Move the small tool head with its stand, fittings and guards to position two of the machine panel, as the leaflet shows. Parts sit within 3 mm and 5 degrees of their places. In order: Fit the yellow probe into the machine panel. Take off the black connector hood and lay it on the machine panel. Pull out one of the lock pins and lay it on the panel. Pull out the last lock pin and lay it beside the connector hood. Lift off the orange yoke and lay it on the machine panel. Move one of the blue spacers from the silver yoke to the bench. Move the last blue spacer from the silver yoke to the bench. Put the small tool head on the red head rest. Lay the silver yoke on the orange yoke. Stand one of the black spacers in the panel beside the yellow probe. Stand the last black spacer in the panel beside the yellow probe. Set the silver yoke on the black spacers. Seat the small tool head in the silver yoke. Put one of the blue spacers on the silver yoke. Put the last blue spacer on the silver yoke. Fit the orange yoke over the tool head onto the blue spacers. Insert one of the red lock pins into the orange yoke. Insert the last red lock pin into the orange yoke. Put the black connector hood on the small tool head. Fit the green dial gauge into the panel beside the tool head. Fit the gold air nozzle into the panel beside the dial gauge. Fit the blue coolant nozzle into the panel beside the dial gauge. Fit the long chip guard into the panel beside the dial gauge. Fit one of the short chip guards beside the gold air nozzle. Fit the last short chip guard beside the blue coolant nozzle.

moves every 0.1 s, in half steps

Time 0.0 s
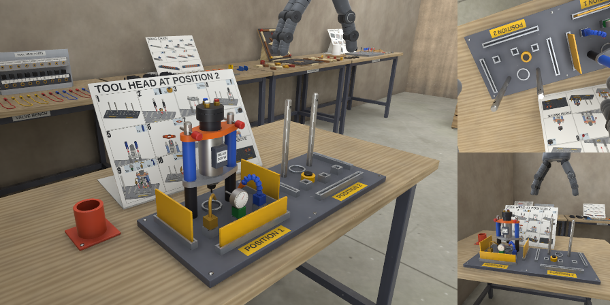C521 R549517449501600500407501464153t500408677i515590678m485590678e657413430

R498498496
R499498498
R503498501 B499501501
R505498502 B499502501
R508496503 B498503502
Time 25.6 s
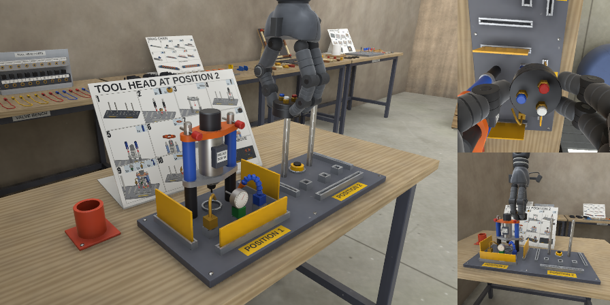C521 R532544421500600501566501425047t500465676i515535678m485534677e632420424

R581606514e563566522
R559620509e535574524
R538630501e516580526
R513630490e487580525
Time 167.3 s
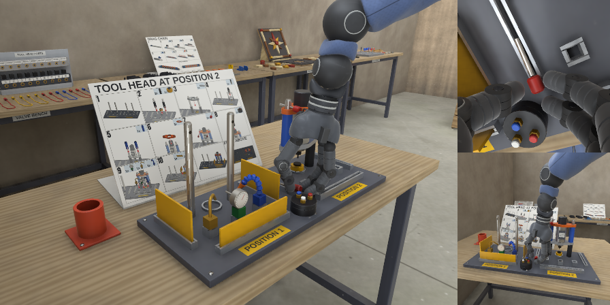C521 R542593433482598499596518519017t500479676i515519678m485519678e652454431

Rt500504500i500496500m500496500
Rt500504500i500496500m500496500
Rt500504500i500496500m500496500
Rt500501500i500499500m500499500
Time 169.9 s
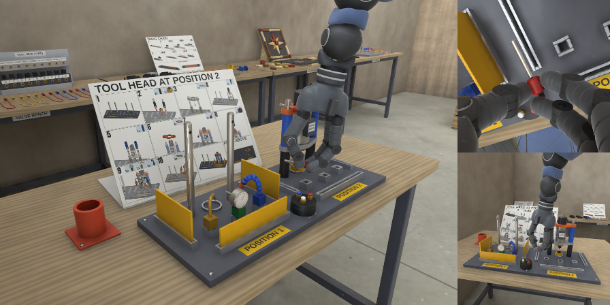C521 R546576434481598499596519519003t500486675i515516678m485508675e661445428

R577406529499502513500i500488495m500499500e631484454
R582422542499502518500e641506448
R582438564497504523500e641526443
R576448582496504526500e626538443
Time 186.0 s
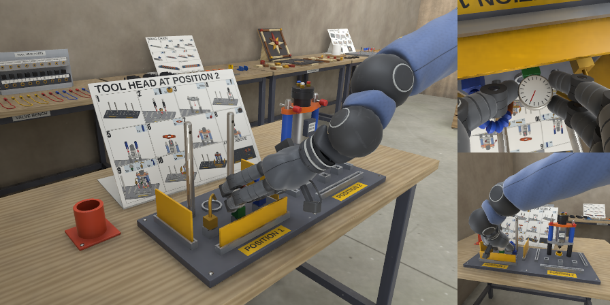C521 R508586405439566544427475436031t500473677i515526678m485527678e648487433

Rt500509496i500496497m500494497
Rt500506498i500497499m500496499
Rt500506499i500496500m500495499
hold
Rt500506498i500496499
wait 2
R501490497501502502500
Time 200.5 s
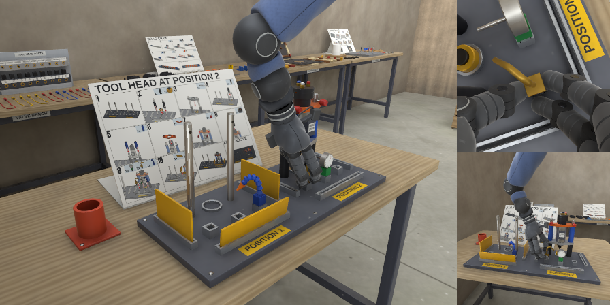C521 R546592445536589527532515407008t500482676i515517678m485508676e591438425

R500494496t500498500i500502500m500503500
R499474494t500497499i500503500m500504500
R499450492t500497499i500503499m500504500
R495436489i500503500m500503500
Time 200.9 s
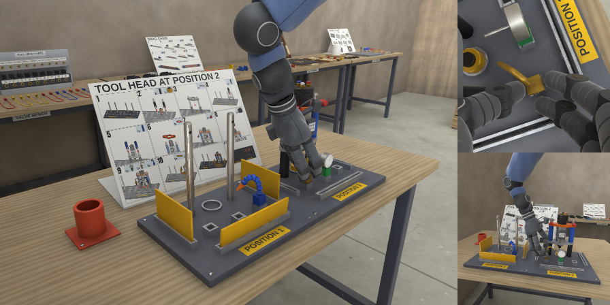C521 R546586444536589527532515407015t500479676i515521678m485512676e593435425

R491430484t500499500i500501500m500507501e502454486
R479414483t500499501m500507502
R468400477m500506502
R455388463t500499501m500504501
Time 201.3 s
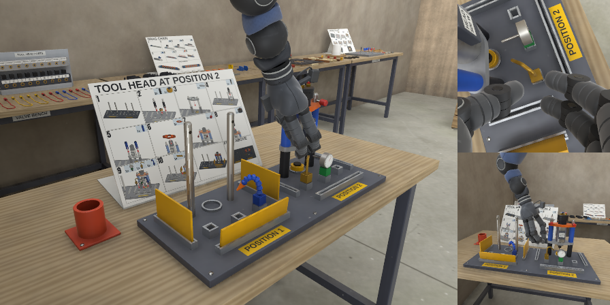C521 R541568441536589527532515407020t500478676i515521678m485519677e594423421

R445386450498500501500e480436465
R441402437489500509500e509446476
R439424427479500521500e547468497
R445466432471500528500m500501501e569502517
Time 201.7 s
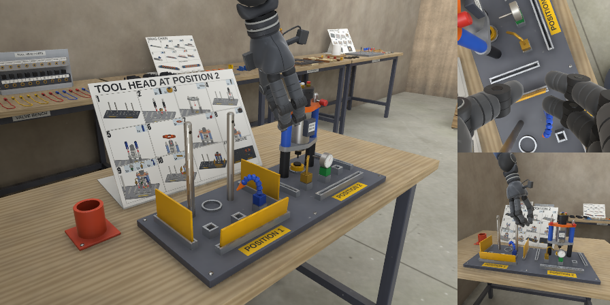C521 R528550427526595519532510406022t500477677i515521678m485521678e597411416

R454508446470500531500
R460560459464500538500
R462596469457500546500
R475610483459500545500e623640563
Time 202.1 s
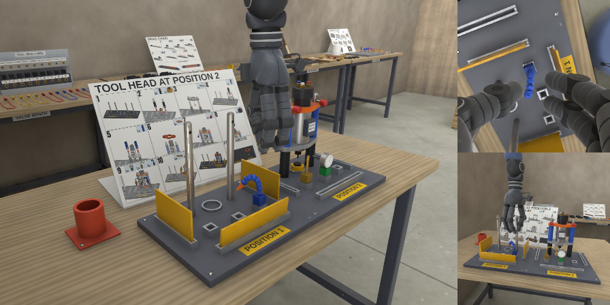C521 R519564419500600493531494405022t500477677i515521678m485522678e614425425

R484606494464500542500e609632547
R489582496475500533500
R495562498484500523500
R495544498491500515500
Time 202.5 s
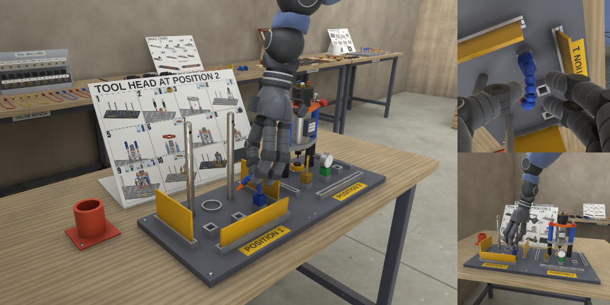C521 R517580418482596477534485407022t500477677i515521678m485522678e630445432

R497534499493500510500
R500520500
R500506500
hold
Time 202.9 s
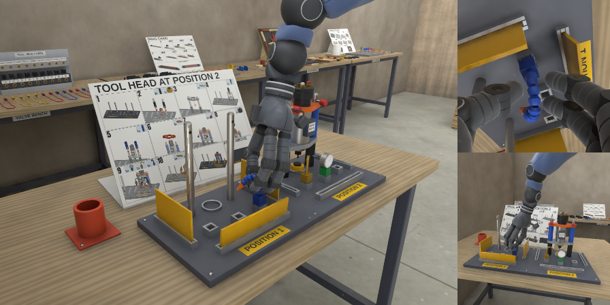C521 R517584418479595475534483408022t500477677i515521678m485522678e633451433

hold
R497514499
R497530499499502503500
R497536499
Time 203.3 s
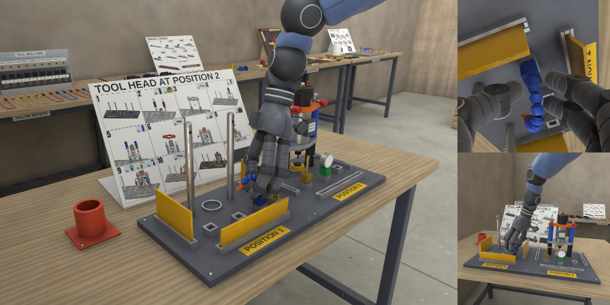C521 R516588418478594475534483407022t500477677i515521678m485522678e632453433

R497528499500500500500e488520503
R498516496e487508501
hold
R499496498
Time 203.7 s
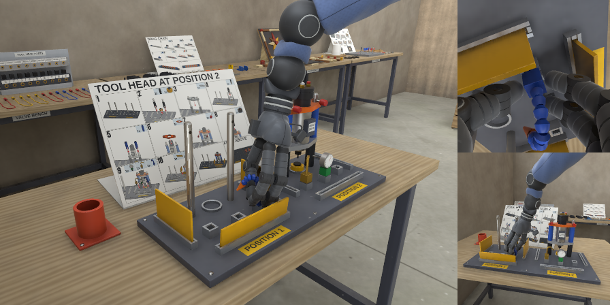C521 R516591418478594475534483408022t500477677i515521678m485522678e631455434

hold
Rt500504500i500496500m500495500
Rt500505500i500495500m500494500
R499498498t500505500i500495500m500494500
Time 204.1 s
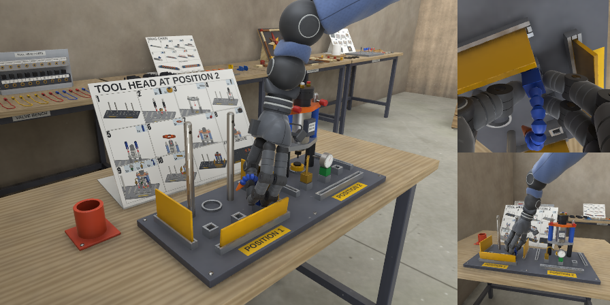C521 R516591419478594475534483408015t500481677i515518678m485517679e631455434

Rt500505500i500495500m500495500
Rt500503499i500497499m500498499
Rt500506497i500495497m500496497
Rt500508496i500492496m500495497
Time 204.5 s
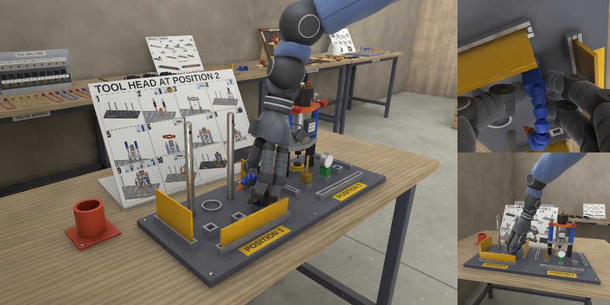C521 R516591419478594475534483408010t500483676i515518678m485513677e631455434

hold
Rt500508497i500490497m500496499
hold
hold
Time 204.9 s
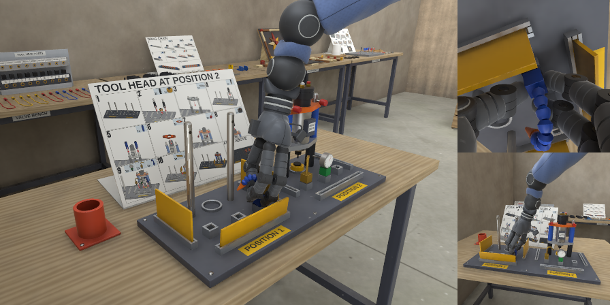C521 R516591419478594475534483407007t500484676i515519678m485508675e631455434

R499496498497500503500t500507498
R500490500494502505500
R502480499494502505500
R499466498
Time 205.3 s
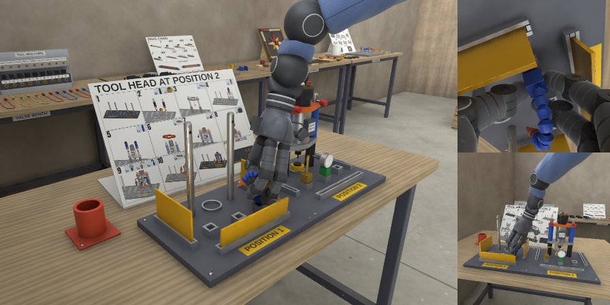C521 R516589419475593472534481408007t500484676i515519678m485508675e634456434

R498456496498500501500
R503448497i500488496
R522438495e532466492
R541426495e552458488
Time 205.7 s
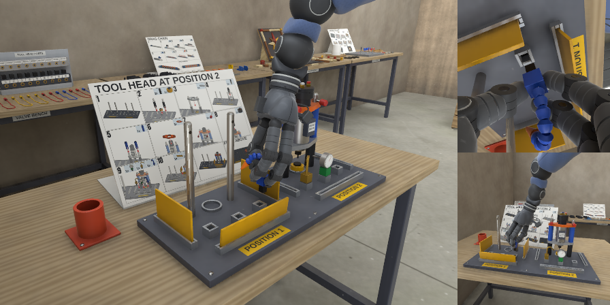C521 R519578419475592471534481408007t500484676i515519678m485508675e639451432

R572422500e580456482
R596426509
R609436523
R615452536e607482469
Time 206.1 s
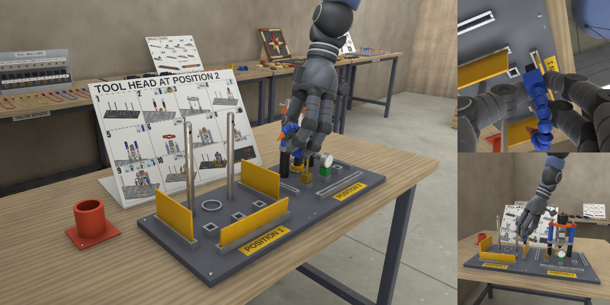C521 R539564422474592472533481408007t500484676i515519678m485508675e659443427

R615466551e605502470
R613480561e598526474
R607496572
R599506583
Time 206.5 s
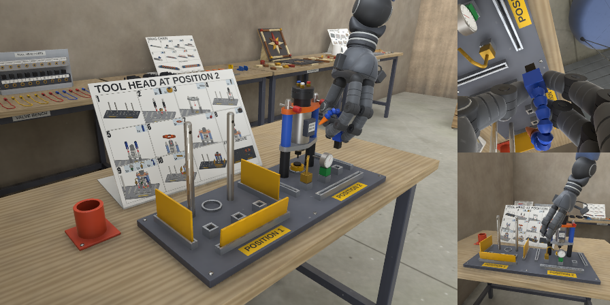C521 R562561436474592471534481408007t500484676i515519678m485508675e680445421

R584518594e534536493
R571530600
R547546599
R522558598
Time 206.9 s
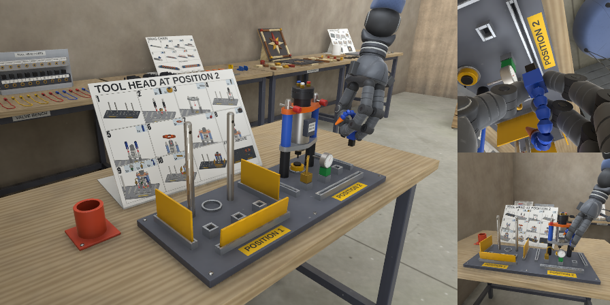C521 R575568456474592470534479408007t500484676i515519678m485508675e684451421

R496570583
R482576563
R481566535
R487552515e467524515
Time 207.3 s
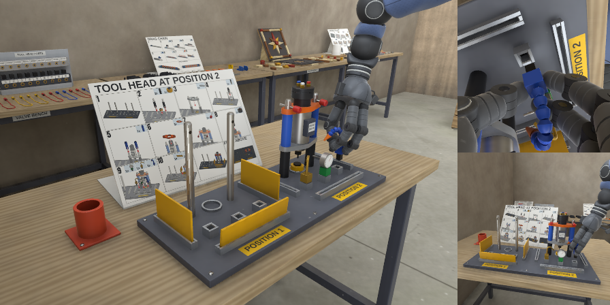C521 R572583468475592470534479408007t500484676i515518678m485508675e673457426

R496526502
R499508498
hold
hold
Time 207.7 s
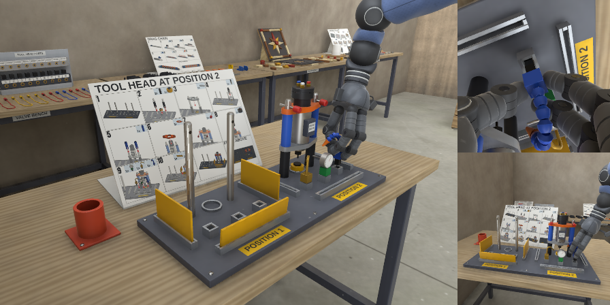C521 R572585468475592471534480408007t500484676i515518678m485508675e671458427

hold
R497504499500502500500
R497510499
R499516498
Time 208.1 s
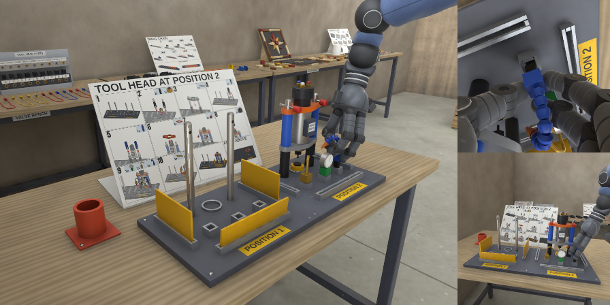C521 R572587469475592471533480408007t500484676i515518678m485508675e671459427

R499516498
R501520497499500503500
R501518497501500506500
R501512497
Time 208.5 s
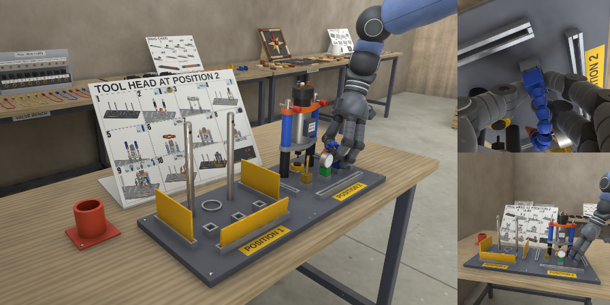C521 R572592469473592470533480408007t500484676i515519678m485508675e671462427

hold
hold
R498498496t500505498i500491497
Rt500502499i500497499
R500496496t500499500i500501500m500501500
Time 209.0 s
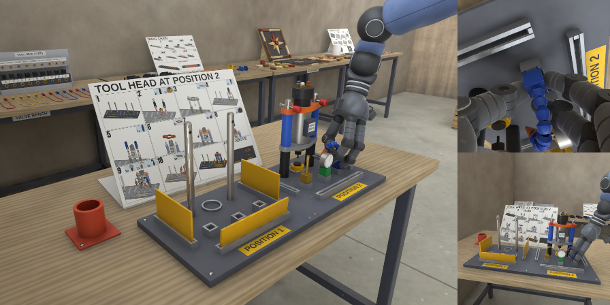C521 R572592469473592471533481408008t500484676i515519678m485508675e672463427

R500492496t500498500i500502500m500502500
R502474495t500497500i500503500m500504500
R503454497t500496500i500504500m500505500
R505444496
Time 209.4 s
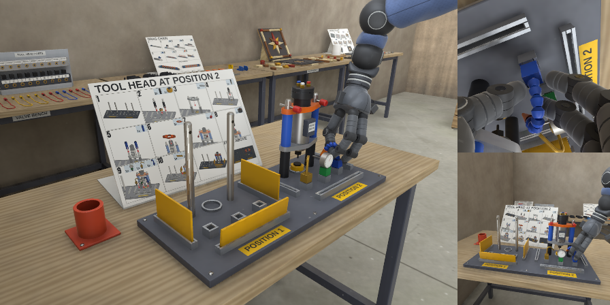C521 R573586468472592471533481408015t500480676i515523678m485512675e674461426

R506448493t500497500i500500499m500507502
R504452494m500507502
R502450495i500498500m500506502e503478497
R503440492t500499500m500504501e504470494
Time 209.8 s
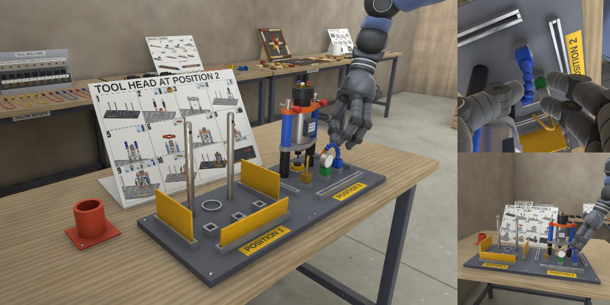C521 R574576468472592471533481408021t500478676i515522678m485519677e677456425

R505420487m500503501
R508400474
R508380464
R504376446497500499500e535456475
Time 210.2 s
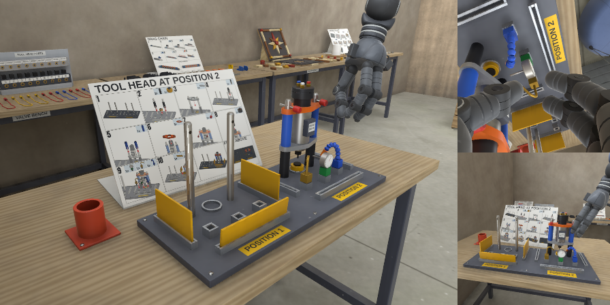C521 R575554462472592472533482407022t500477676i515522678m485521678e684448420

R497384431e531456475
R485404413499498498500
R473426396502494499500
R456458384504492500500
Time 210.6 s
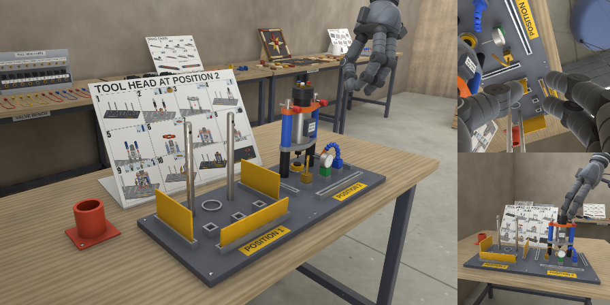C521 R572536444473592473535483408022t500477676i515522678m485521678e691441415

R441482378506490499500e490490502
R425504382508486499500e463484515
R414516387511484500500e443488524
R408528397511484500500e426494531
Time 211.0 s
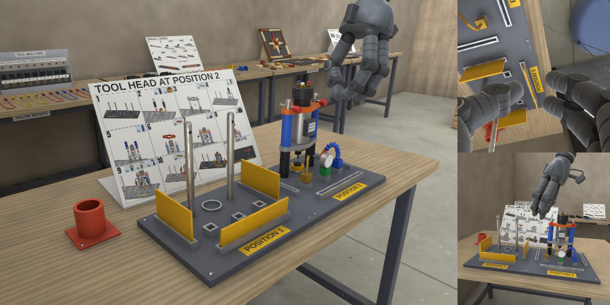C521 R556538421476595478543490410022t500477676i515522678m485521678e685438417

R400534405511484500500e406492536
R393540414511484500500e386492538
R392544421513484499500e374496537
R388552427513484499500e360502535
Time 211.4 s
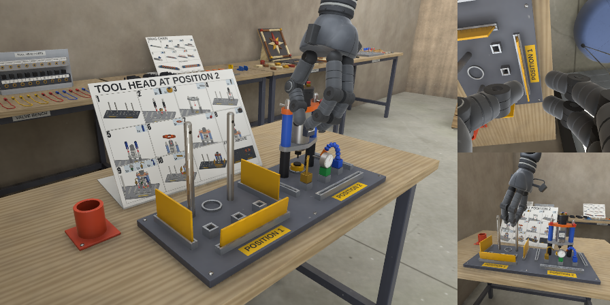C521 R535547404480597484553496415022t500477676i515522678m485521678e660435425

R387558435513484499500e351512530
R394570445511484500500e357520523
R403582449511486500500
R421598456511488500500
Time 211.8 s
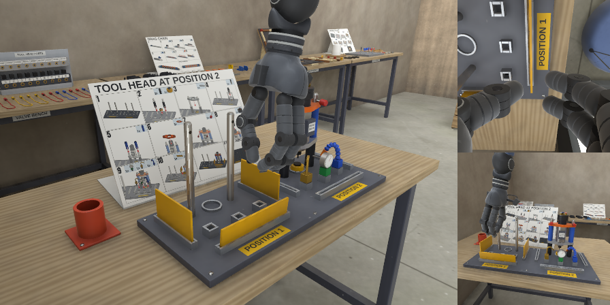C521 R514563394484598489562502422022t500477676i515522678m485521678e629437430

R440610464509490500500e396562512
R465606476507492501500
R483592488
R495570494503498501500
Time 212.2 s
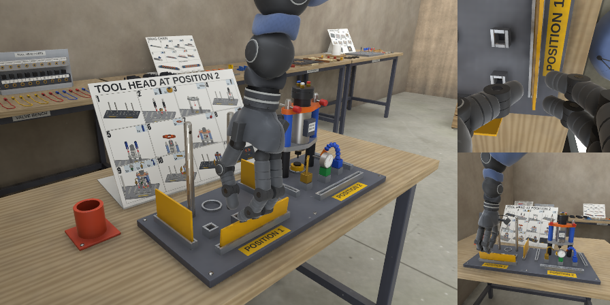C521 R507584390485599492566504425022t500477676i515522678m485521678e612449432

R500554496
R498528496
hold
hold
hold
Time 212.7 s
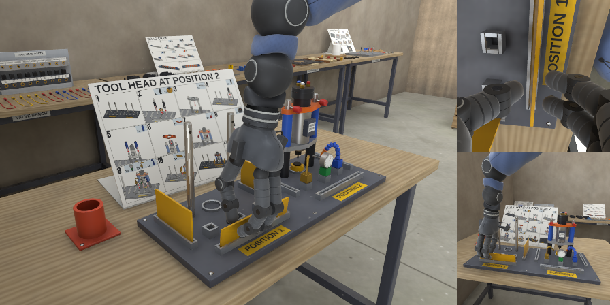C521 R507589390485599492566504425022t500477676i515522678m485521678e610454433

Rt500504500i500495500m500497500
R502500499m500496500
Rt500504500i500494500m500496500
Rt500504500i500494500m500496500
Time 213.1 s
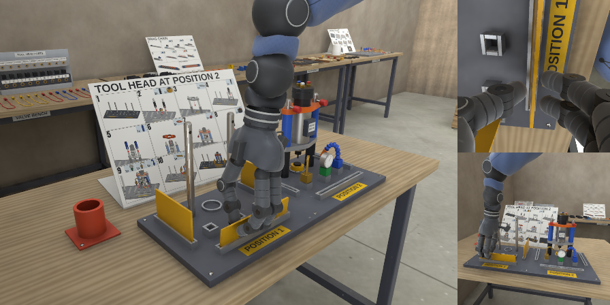C521 R507589390485598492566504425013t500481676i515516678m485518678e610455433

Rt500504500i500494500m500496500
Rt500504500i500494499m500496500
Rt500504500i500494499m500496500
Rt500504500i500495500m500496500
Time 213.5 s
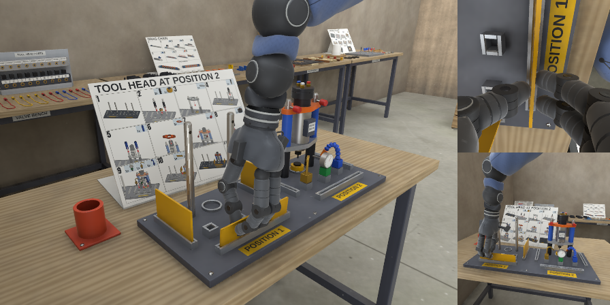C521 R507589390485599492566505425004t500486677i515510678m485513678e610455433

Rt500499500i500501500m500495500
Rt500499500i500501500m500495500
R498496496t500501500i500499499m500499500
R498480496t500506498i500495499m500499499e504486498
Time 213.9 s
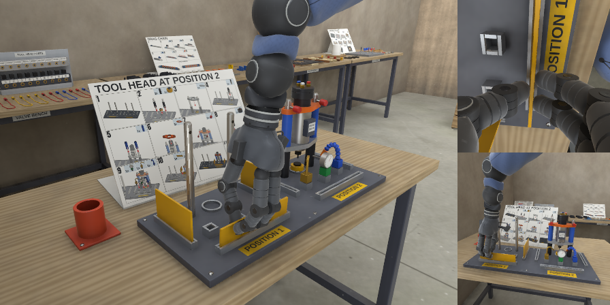C521 R507589390485599492566504425003t500485677i515510678m485510678e610455433

R499462498t500509497i500493498m500497498e507474497
R500454500t500511496i500491497m500494497
R504460500
R521474512m500494497
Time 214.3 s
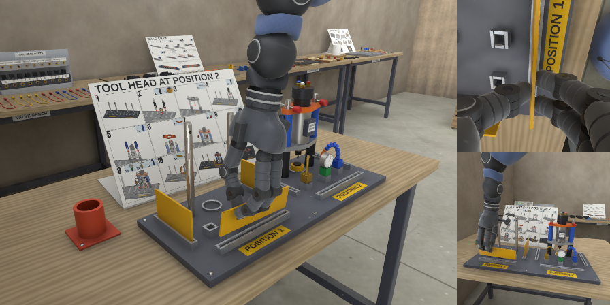C521 R508581390484598492566505425000t500488676i515509678m485510678e612449432

R541482528
R567482547e587488503
R584478559i500491496e607486500
R593476570497500499500e621490496
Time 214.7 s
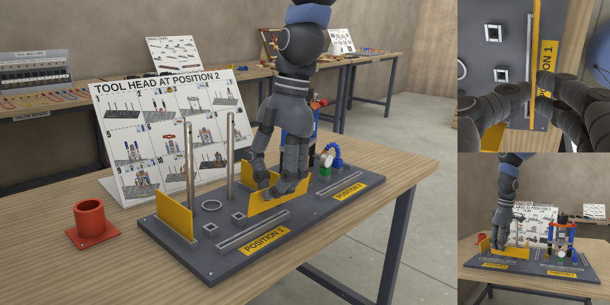C521 R521578400484598492566505425000t500488676i515509678m485510677e629446432

R595478576496500500500e623494491
R594486583495500498500
R595496589495500498500
R590510589495500498500e590518486
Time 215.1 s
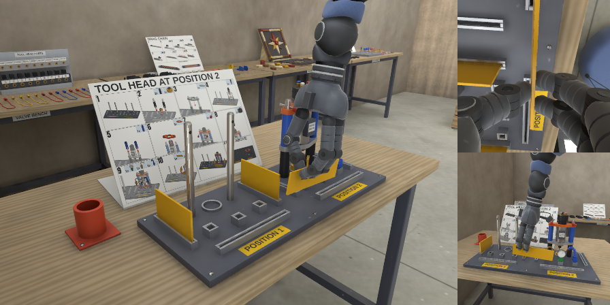C521 R543576419484598488566501425000t500488676i515509678m485510677e654446430

R586518589495500498500e579518486
R579522583e562518487
R570524572497500499500e555532491
R554520557e548546494
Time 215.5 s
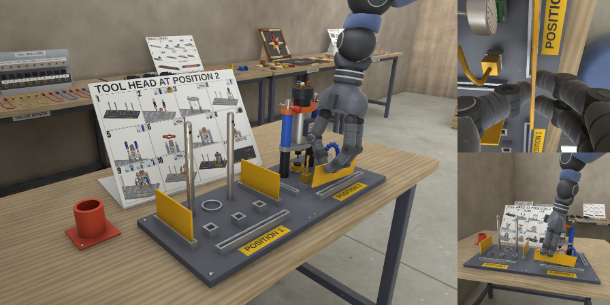C521 R559581436484597484566498425000t500488676i515509678m485510677e668451427

R539516537
R519508518
hold
hold
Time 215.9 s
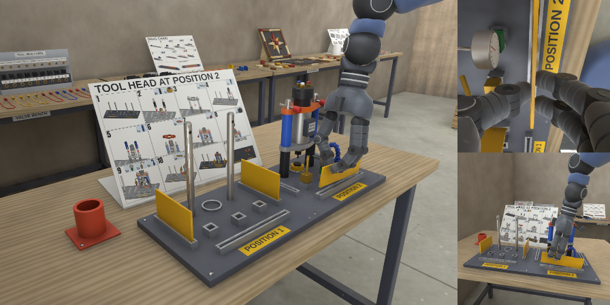C521 R563583440485598484566498425000t500488676i515509678m485510677e673455426

hold
R498496496501502493500
R497498497501506488500
R494506496
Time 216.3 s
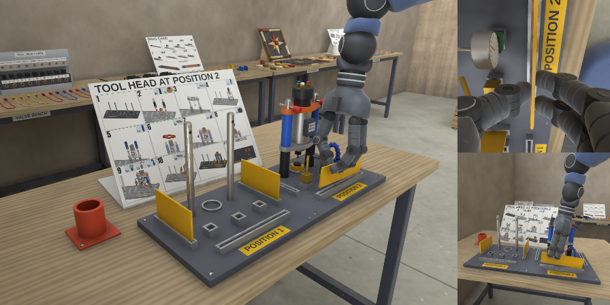C521 R563583440489598485564496423000t500488676i515509678m485510677e669454427

R498516496
R504512500
R505506502
R503504501502500499500
